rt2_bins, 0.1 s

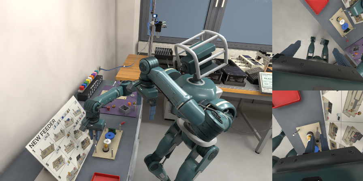R 603 -66 128, 0 0 -100, 84 -54 0, 19. L 403 105 381, 0 0 -100, 0 -100 0, 110. Base. Camera 721 656 824, -39 -79 -48, -91 41 5

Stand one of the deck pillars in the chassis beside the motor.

0 128 129 127 128 128 128 255 128 128 128 128 128 128 0 128 128 128
